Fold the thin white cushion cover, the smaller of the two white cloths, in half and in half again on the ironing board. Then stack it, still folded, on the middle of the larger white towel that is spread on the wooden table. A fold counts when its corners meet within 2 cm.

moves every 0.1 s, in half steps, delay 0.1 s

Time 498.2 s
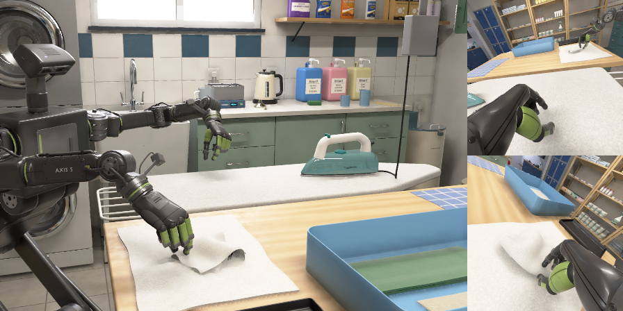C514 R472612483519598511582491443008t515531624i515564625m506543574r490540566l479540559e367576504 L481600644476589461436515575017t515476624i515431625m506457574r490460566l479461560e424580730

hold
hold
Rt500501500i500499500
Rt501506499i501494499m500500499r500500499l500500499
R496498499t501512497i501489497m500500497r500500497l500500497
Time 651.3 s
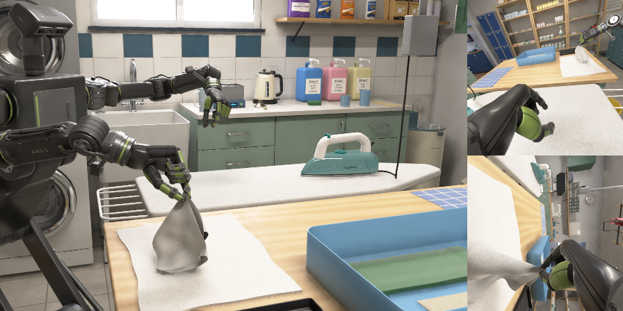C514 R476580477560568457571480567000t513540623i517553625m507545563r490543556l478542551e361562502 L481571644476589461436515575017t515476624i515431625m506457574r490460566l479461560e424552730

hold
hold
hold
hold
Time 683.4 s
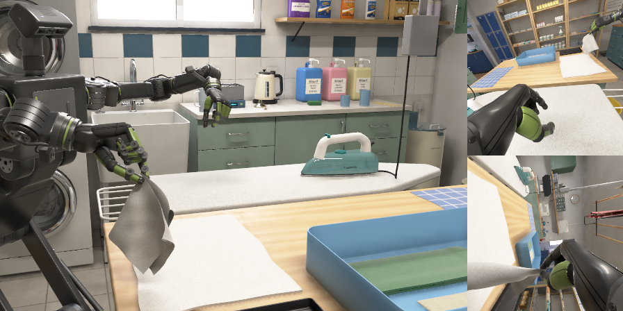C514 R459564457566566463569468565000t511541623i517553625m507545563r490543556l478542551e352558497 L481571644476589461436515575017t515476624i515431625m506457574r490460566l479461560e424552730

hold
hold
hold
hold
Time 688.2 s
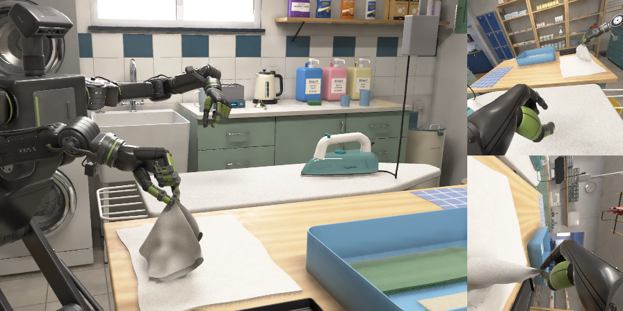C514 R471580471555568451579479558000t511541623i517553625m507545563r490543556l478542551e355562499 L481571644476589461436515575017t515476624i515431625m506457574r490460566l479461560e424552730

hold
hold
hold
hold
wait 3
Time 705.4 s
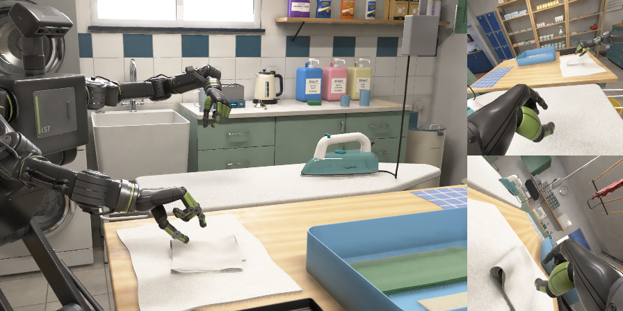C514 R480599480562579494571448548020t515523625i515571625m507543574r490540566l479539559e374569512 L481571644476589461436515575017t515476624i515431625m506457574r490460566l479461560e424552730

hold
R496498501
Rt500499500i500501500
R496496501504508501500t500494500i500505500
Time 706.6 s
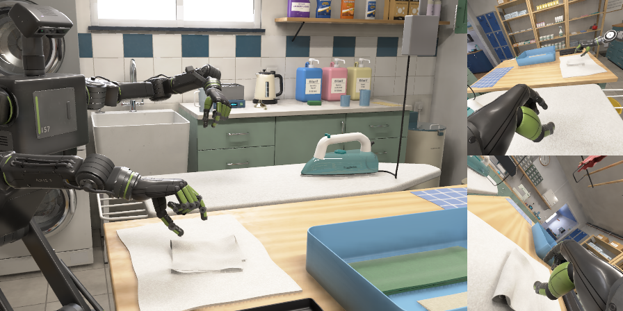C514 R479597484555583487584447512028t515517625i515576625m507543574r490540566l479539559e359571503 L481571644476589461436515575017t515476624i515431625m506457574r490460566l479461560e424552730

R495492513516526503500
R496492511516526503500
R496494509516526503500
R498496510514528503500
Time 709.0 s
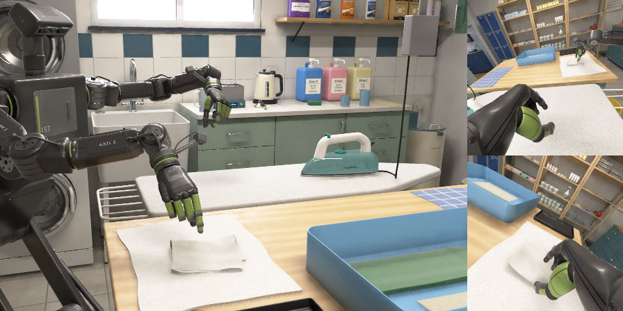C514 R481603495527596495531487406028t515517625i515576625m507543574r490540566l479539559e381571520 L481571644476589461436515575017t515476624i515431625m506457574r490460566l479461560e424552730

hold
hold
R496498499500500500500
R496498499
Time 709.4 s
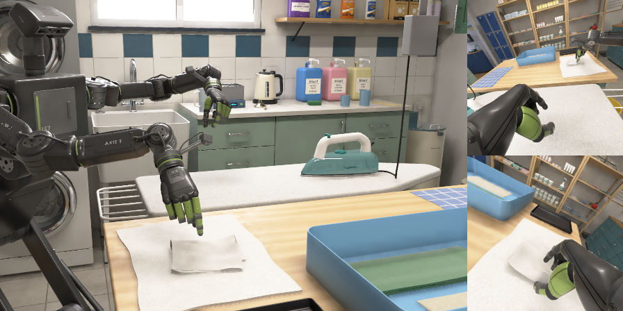C514 R481603496526596496525490404028t515517625i515576625m507543574r490540566l479539559e384570523 L481571644476589461436515575017t515476624i515431625m506457574r490460566l479461560e424552730

hold
R496496499
hold
hold
R496502497
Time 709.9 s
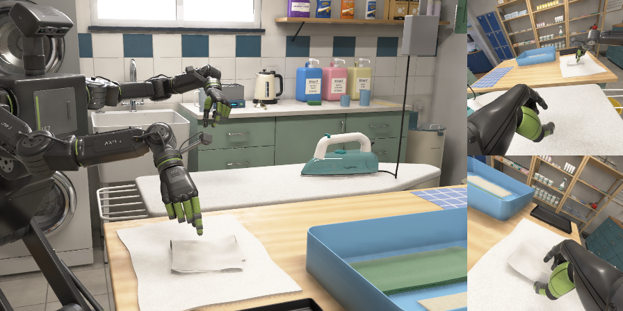C514 R481603496526596496525490404028t515517625i515576625m507543574r490540566l479539559e384570523 L481571644476589461436515575017t515476624i515431625m506457574r490460566l479461560e424552730

R497520495
R499538494
R499538496
R496528497
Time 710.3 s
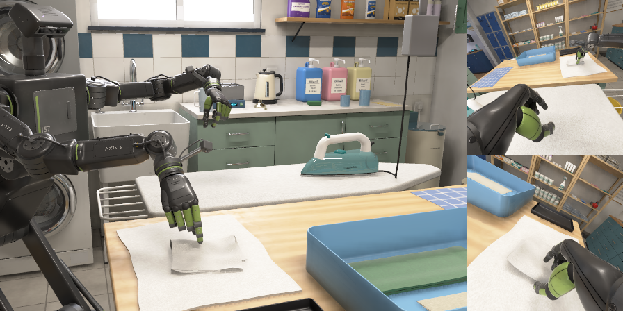C514 R481609495526596497525490404028t515517625i515576625m507543574r490540566l479539559e384571524 L481571644476589461436515575017t515476624i515431625m506457574r490460566l479461560e424552730

R496516497
R498506500
R498500500
hold
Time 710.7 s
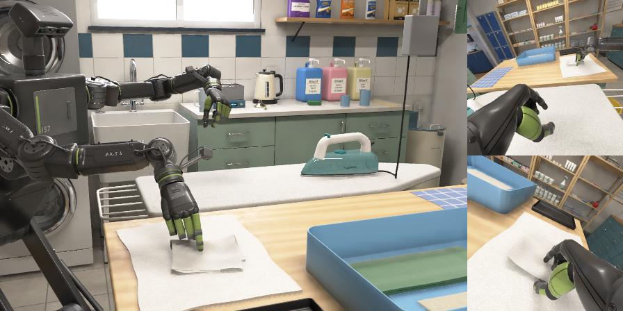C514 R481612495526596497525490404028t515517625i515576625m507543574r490540566l479539559e384573525 L481571644476589461436515575017t515476624i515431625m506457574r490460566l479461560e424552730

R496498499
hold
Rt500507500i500495500
hold
Ri500495500
Rt500505500i500495500
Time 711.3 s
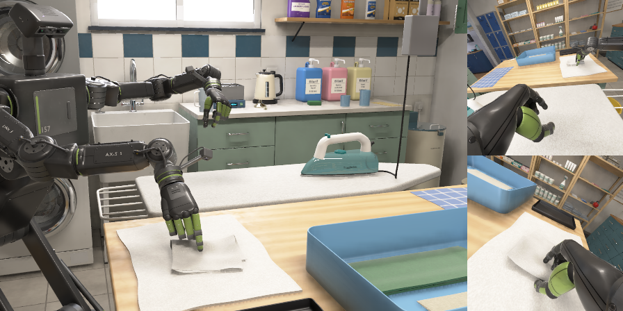C514 R481612494526596497525490404022t515521625i515573625m507543574r490540566l479539559e384573525 L481571644476589461436515575017t515476624i515431625m506457574r490460566l479461560e424552730

Rt500505500i500495500
Ri500495500
Rt500505500i500495500
Rt499505500i500495500
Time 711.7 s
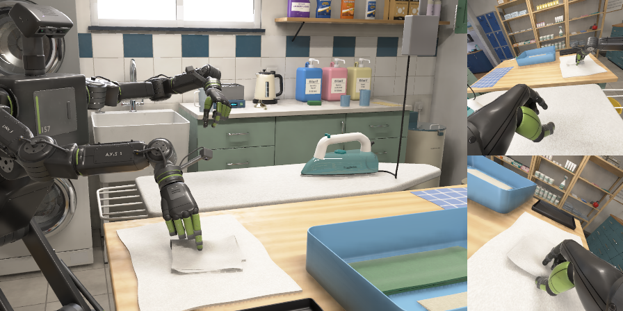C514 R481612494526596497525490404014t516527625i515568626m507543574r490540566l479539559e384573525 L481571644476589461436515575017t515476624i515431625m506457574r490460566l479461560e424552730

Rt499505500i500495500
Rt499505500i500494500
Rt500506500i501494500
Rt500506500i501493500
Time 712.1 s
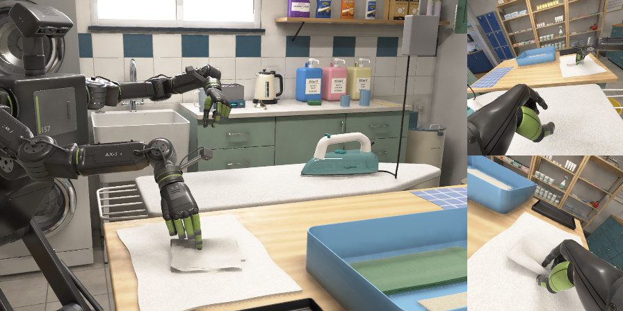C514 R481612494526596497525490404007t515531625i515563626m507543574r490540566l479539559e384573525 L481571644476589461436515575017t515476624i515431625m506457574r490460566l479461560e424552730

Rt500507499i501493499
Rt500507499i501492499
Rt500508499i501492499
Rt501503499
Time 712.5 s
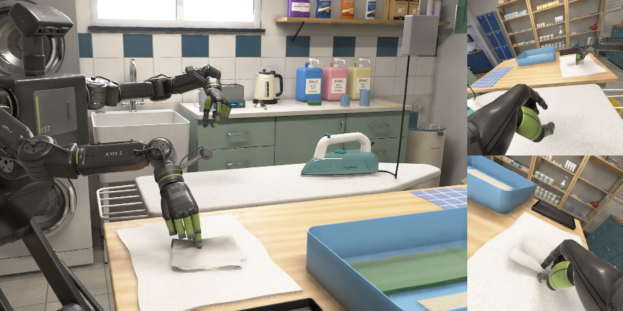C514 R481612495526596496525490404000t515535625i516557626m507543574r490540566l479539559e384573525 L481571644476589461436515575017t515476624i515431625m506457574r490460566l479461560e424552730

Rt501509498i501492498
Rt502517495i502486495m500500498r500500498l500500498
Rt503523492i504480492m500500497r500500497
Rt503523492m500500497l501500497
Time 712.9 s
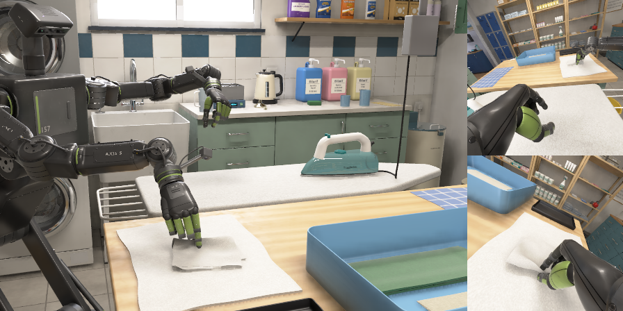C514 R481612494526596496525490404000t514536625i516555626m507543573r490540565l479539559e384573525 L481571644476589461436515575017t515476624i515431625m506457574r490460566l479461560e424552730

Rm500500497r500500497
Rm500500497r500500497l501501497
Rm500500497
Rm500500497r500500497l500500498
Rm500500497r500501497l500500498
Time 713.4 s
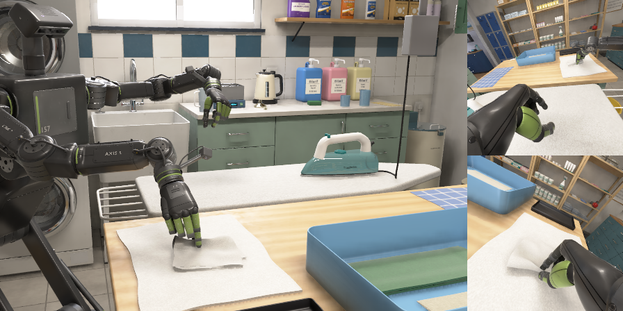C514 R481612494527596496525489404000t513539625i516554626m507543568r490540561l479540554e384573525 L481571644476589461436515575017t515476624i515431625m506457574r490460566l479461560e424552730

Rm500500497l500500498
Rm500500497r500501498l500501498
Rm500501498r500501498
Rm500501498l500501499
Rm500501499r500501499l500501499
Rm500501499r500501499l500501499
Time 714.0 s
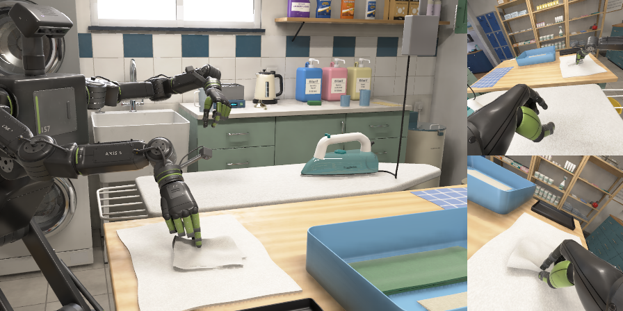C514 R481612494527596496525489404000t513539625i516554626m507544563r490542557l478541551e384573525 L481571644476589461436515575017t515476624i515431625m506457574r490460566l479461560e424552730

hold
Rr500501499
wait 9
R498500502
R497496504500500500500
R496496509496500499500
R493498513490500498500
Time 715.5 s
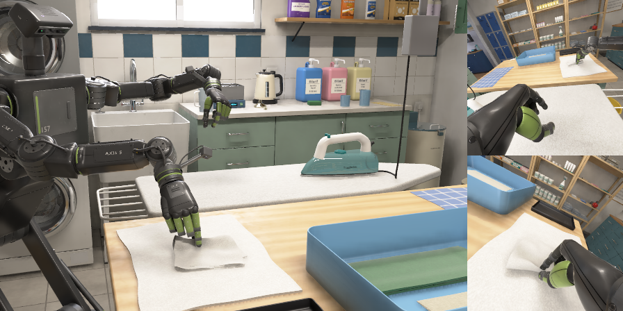C514 R481611494527596496524489404000t513539625i516554626m507545563r490543556l478542551e384573525 L481571644476589461436515575017t515476624i515431625m506457574r490460566l479461560e424552730

R493500517483500495500
R492500519479500494500
R495502515487498495500
R496502511494498499500
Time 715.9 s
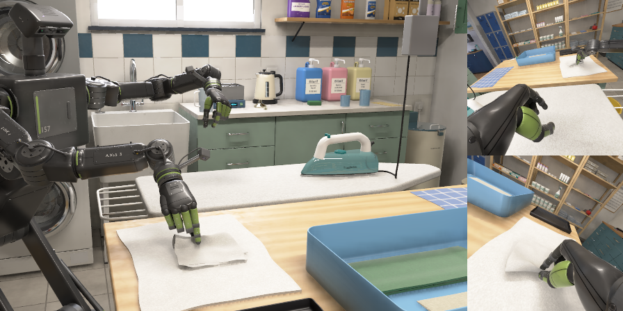C514 R480611497529594485524477406000t513540625i516554626m507545563r490543556l478542551e382576524 L481571644476589461436515575017t515476624i515431625m506457574r490460566l479461560e424552730

hold
hold
hold
R497500504
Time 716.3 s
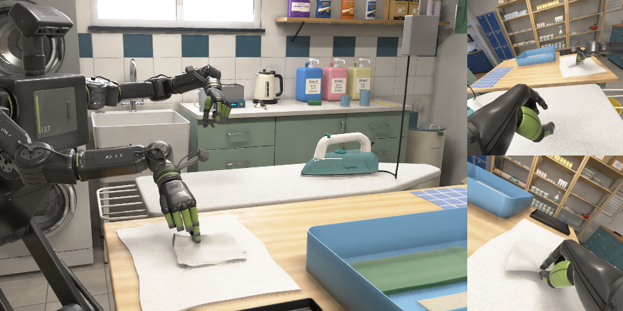C514 R480611499530594482524475406000t513539625i516554626m507545563r490543556l478542551e382577524 L481571644476589461436515575017t515476624i515431625m506457574r490460566l479461560e424552730

Rt503513495i502486495m500499502r500500501l500500501e502494498
R495498505t502498498i500501498m500499506r500497503l501498505
R495498505t502486499i499514499m500499507r500498506l501497506
Rt502483500i499516499r500498509l501498507
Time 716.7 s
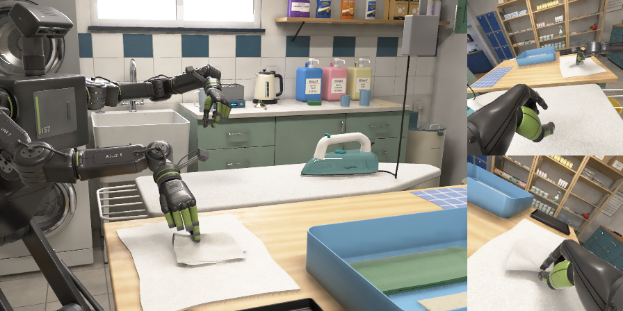C514 R480611500530594482524475406000t514538624i516555626m507544566r490541558l478540553e382577523 L481571644476589461436515575017t515476624i515431625m506457574r490460566l479461560e424552730

R497498504t501484501i499517500
R495496503t500493500i499508500m499500502
R495496505i500502500l500500501
R495496503m500500504l500500501
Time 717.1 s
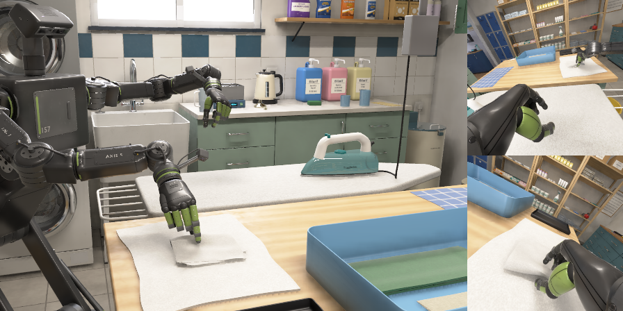C514 R480611501530594483524475406021t515522624i515572625m506544571r490540566l479539559e382577523 L481571644476589461436515575017t515476624i515431625m506457574r490460566l479461560e424552730

R495498503
R495498503m500500502
R495498503m500500501
R497496504
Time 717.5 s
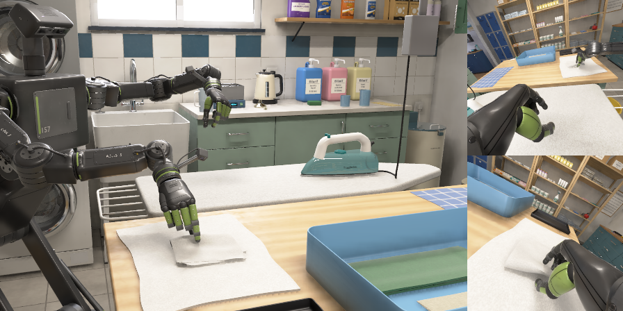C514 R479611502530594483524475406021t515522624i515571625m506544574r490540566l479539560e381577523 L481571644476589461436515575017t515476624i515431625m506457574r490460566l479461560e424552730

R497494506
R497484504
R498474502
R496464499
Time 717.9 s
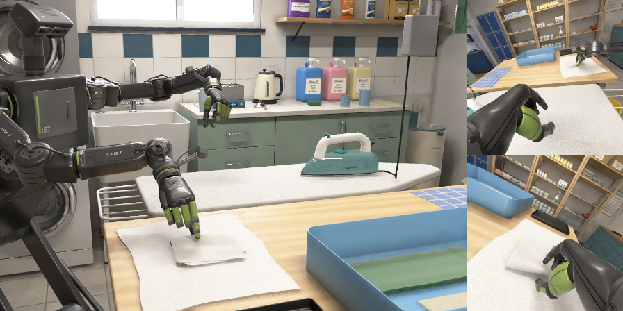C514 R479609503530594483524475406021t515522624i515571625m506544574r490540566l479539560e381577523 L481571644476589461436515575017t515476624i515431625m506457574r490460566l479461560e424552730

R496460499
R498470498
hold
hold
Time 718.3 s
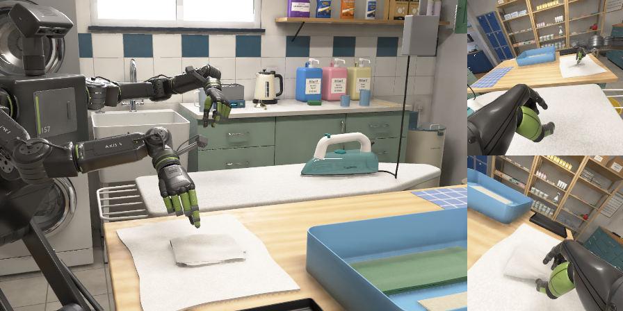C514 R479603502530594483524475406021t515522624i515571625m506544574r490540566l479539560e382574522 L481571644476589461436515575017t515476624i515431625m506457574r490460566l479461560e424552730

hold
R497494495496492499500
R498490491491482496500
R496488489489478496500
R498488489489478496500
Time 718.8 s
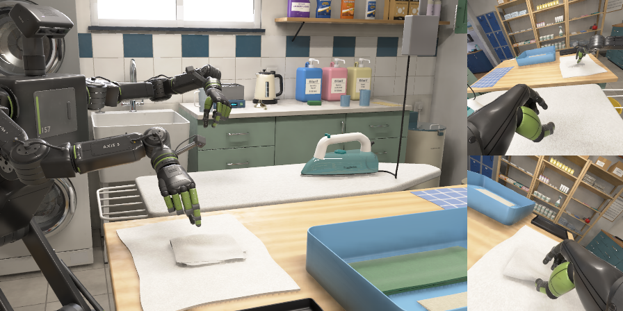C514 R479602502532593481530471409021t515522624i515571625m506544574r490540566l479539560e380575520 L481571644476589461436515575017t515476624i515431625m506457574r490460566l479461560e424552730

R500486490489478496500
R500488492488478498500
R498488489486478497500
R498490489489478496500e476494477
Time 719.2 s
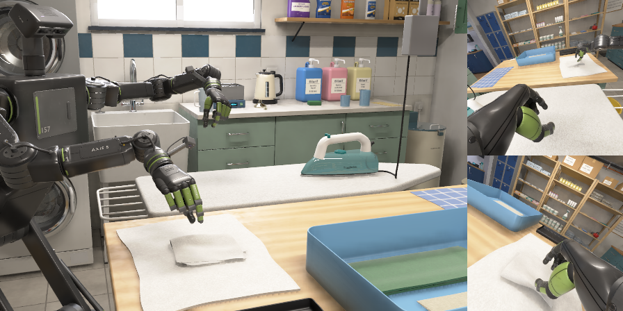C514 R480600500537590479544463418021t515522624i515571625m506544574r490540566l479539560e375575515 L481571644476589461436515575017t515476624i515431625m506457574r490460566l479461560e424552730

R498490489489478496500
R498490489489478496500
R498492489489478496500
R498492489489478496500
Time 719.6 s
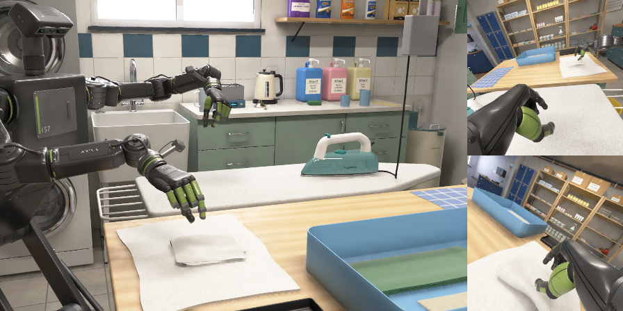C514 R480598497543587477555455430021t515522624i515571625m506544574r490540566l479539560e370574511 L481571644476589461436515575017t515476624i515431625m506457574r490460566l479461560e424552730

R498492489489478496500
R498492487489478496500
R498494487489478496500
R498494487489478496500
